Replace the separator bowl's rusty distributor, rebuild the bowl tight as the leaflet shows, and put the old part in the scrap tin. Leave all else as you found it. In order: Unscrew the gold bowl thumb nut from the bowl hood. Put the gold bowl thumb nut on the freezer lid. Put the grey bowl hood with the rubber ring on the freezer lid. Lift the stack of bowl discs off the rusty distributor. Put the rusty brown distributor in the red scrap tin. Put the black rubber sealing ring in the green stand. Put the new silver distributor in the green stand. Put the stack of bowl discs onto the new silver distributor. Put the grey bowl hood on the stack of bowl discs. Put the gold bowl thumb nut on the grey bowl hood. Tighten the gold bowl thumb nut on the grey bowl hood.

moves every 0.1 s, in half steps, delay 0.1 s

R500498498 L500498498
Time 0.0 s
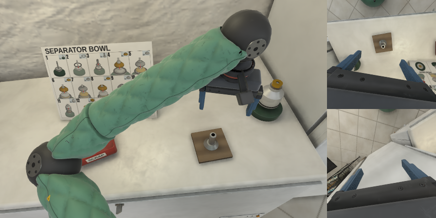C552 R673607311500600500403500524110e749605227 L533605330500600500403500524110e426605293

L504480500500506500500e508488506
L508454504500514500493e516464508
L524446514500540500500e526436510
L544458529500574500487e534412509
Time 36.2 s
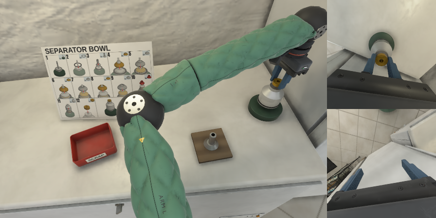C552 R673607311500600500403500524110e749605227 L591628372500600500461500592032e478592318

L498494500500394500500e514492502
L498494500500394500500
L498492500500394500500e514492502
L498492500500396500500e514490502
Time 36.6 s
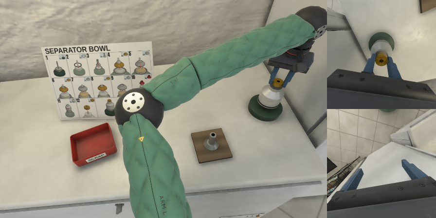C552 R673607311500600500403500524110e749605227 L591628372500600499404500528032e478589317

L498492500502396500500e512486500
L498492500502394500500e514492502
L498492500500396500500e514492502
L498492500500400500500e512488500
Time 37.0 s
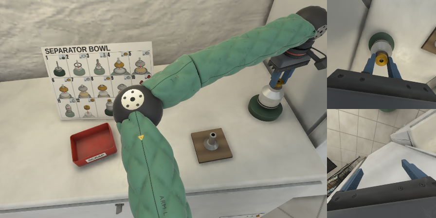C552 R673607311500600500403500524110e749605227 L591628372500600499408500461032e478586317

L498492498502420500500
L498496498502442500500
L496498498500468500500
hold
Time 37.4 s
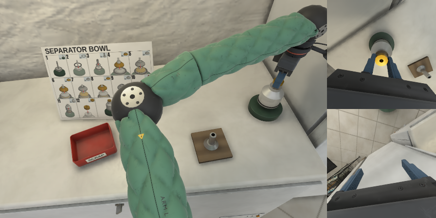C552 R673607311500600500403500524110e749605227 L591627372500600500440500420032e478583316

L496496500500498500500
hold
L498496498
hold
L496482498
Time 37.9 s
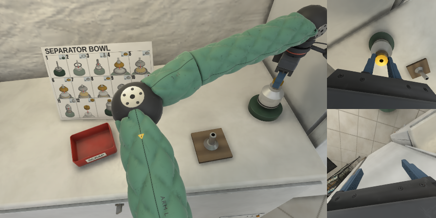C552 R673607311500600500403500524110e749605227 L591627373500600500442500419032e478583316

L490454498500504500500
L472446496500514500500
L448462491500526500500e472496490
L432494489500534500500
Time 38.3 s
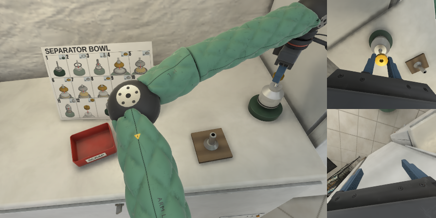C552 R673607311500600500403500524110e749605227 L587619372500600500436500423032e476581315

L426520489500536500500
L426538489498538500500
L426544489498538500500
L428544489500538500500e446534485
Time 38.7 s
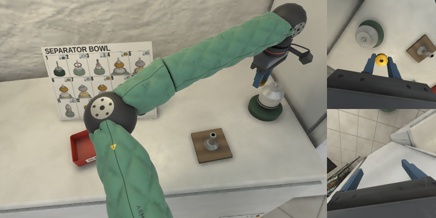C552 R673607311500600500403500524110e749605227 L572625370500600500417500444032e463585311

L428544489500538500500e444534481
L428552489500536500500e446540481
L432566489500534500500e452546483
L444584491500528500500e462548487
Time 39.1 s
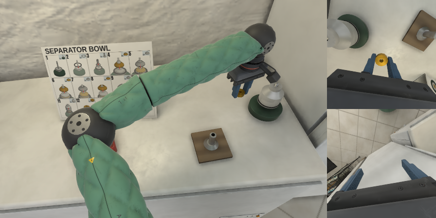C552 R673607311500600500403500524110e749605227 L557636368500600500405500468032e449592306

L460598493500520500500e476548494
L480592496500510500500
L492574498500504500500
L498552496
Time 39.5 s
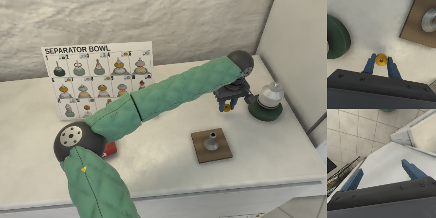C552 R673607311500600500403500524110e749606227 L550656367500600500402500480032e441601303

L500530496
L500516496500500500518
L500504498
hold
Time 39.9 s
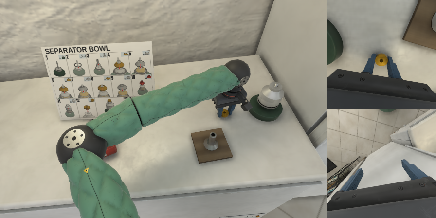C552 R673607311500600500403500524110e749605227 L550663367500600500402500481032e440605303

hold
hold
hold
hold
L500496498
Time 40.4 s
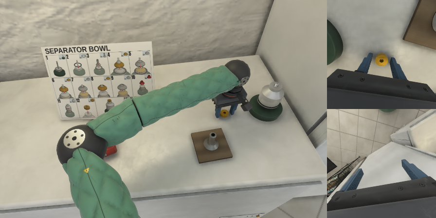C552 R673607311500600500403500524110e749605227 L550663367500600500402500481050e440605303

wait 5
L502496498
L504496498
hold
hold
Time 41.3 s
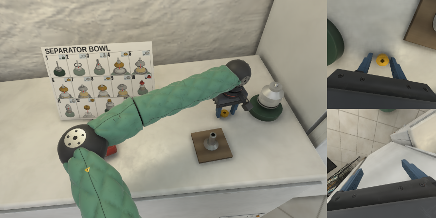C552 R673607311500600500403500524110e749605227 L551663367500600500402500481050e441605304

hold
L498470498
L500440498e514478506
L502412498e516468506
L508400498500502500505e522464508
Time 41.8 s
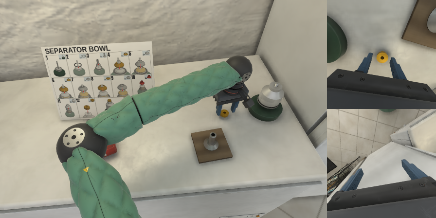C552 R673607311500600500403500524110e749605227 L550657367500600500402500480050e441602303

L522398500500508500500e534462515
L538402505500512500500e550464523
L558414507500518500500e566466531
L572426507500522500509
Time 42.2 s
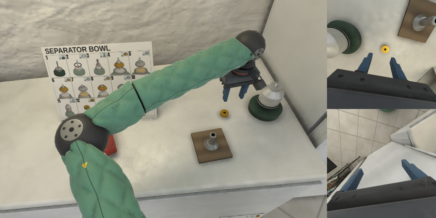C552 R673606311500600500403500524110e749605227 L555636368500600500401500486050e446593305

L584432507500526500500
L586440509502526500503
L586444509502526500500e596474533
L582448507500526500503e596474529
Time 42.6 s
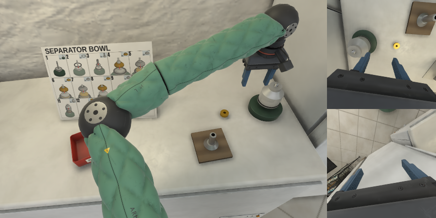C552 R673607311500600500403500524110e749605227 L572622370500600500400500503062e461587311

L578468507500524500500e590488527
L568492507500522500500e578504525
L540522505502514500500e548518519
L516536502e522524512
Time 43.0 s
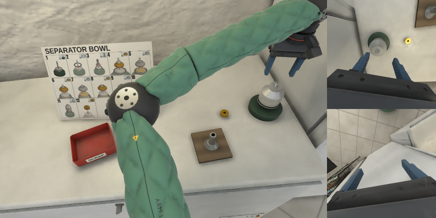C552 R673607311500600500403500524110e749605227 L589616372499600499402500521065e477583316

L500526498
L498506498500500498500
hold
hold
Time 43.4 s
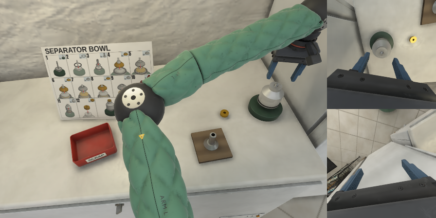C552 R673607311500600500403500524110e749605227 L591621373500600500403500524065e479585317

L498518498
L494538498
L494546498
L496538496
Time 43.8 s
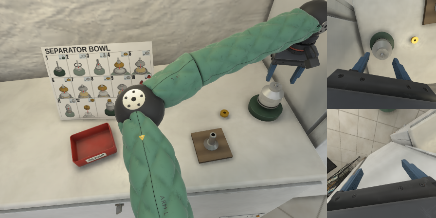C552 R673607311500600500403500524110e749605227 L591625372500600500403500524065e478587317

L498524496
L498514498
L498506498
hold
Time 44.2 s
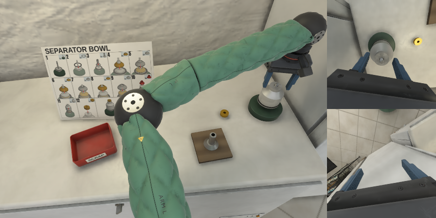C552 R673607311500600500403500524110e749605227 L591632372500600500403500524065e477590318

hold
L498498498500500500460
L498496498500500500460
L498496498500500500460
L496496498500500500460
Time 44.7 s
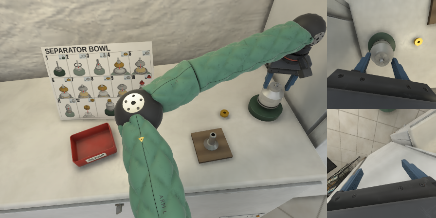C552 R673607311500600500403500524110e749605227 L591632372500600500403500524049e477591318

L498498498500500500490
L498498498500500500490
L498488498500500500490e512496502
L498470498
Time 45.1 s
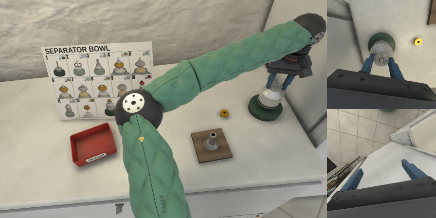C552 R673607311500600500403500524110e749605227 L591632372500600500403500524040e477590318

L498446498
L498428498
L498420498
L498420498e524470498
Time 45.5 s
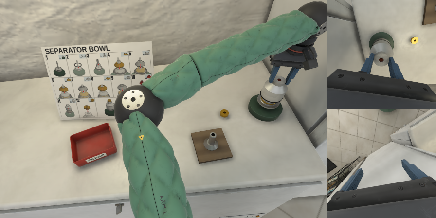C552 R673607311500600500403500524110e749605227 L591621372500600500403500524041e479584317

L496428498e522472498
L496444498e522480500
L498466500
L498482500
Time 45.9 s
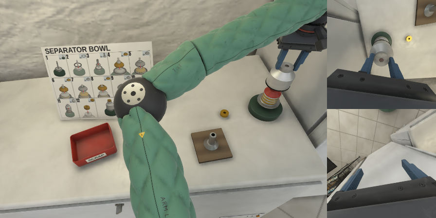C552 R673607311500600500403500524110e749605227 L591609372500600500403500524041e480579316

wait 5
L496496498
hold
hold
L496498496
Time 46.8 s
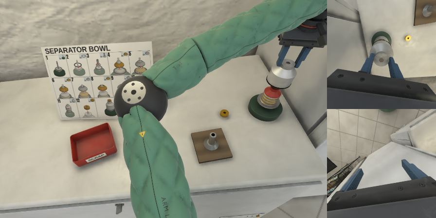C552 R673607311500600500403500524110e749605227 L591607372500600500403500524041e481578316

hold
hold
hold
L490470502
L480450506
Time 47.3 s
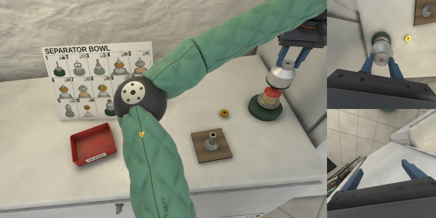C552 R673607311500600500403500524110e749605227 L591607372500600500403500524041e480578316

L458466515
L434504527e474516498
L417536535e460530497
L415552535e454536495
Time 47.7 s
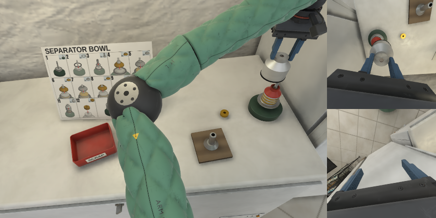C552 R673607311500600500403500524110e749605227 L583602376500600500403500524041e476578314

L413560537e454542495
L415560535e456544495
L424568529e462548497
L434576527e468548498
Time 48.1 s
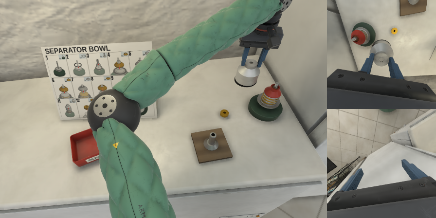C552 R673607311500600500403500524110e749605227 L563617385500600500403500524041e461587311

L452590519e476550500
L468594512e486550504
L484590504e498544508
L494572500
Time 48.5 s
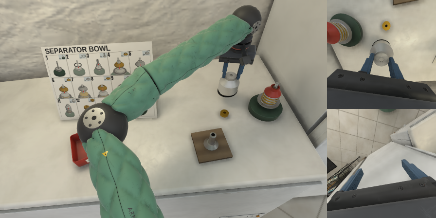C552 R673607311500600500403500524110e749605227 L554634389500600500403500524041e455594310

L500546498
L500524496
L500514496
L500508498
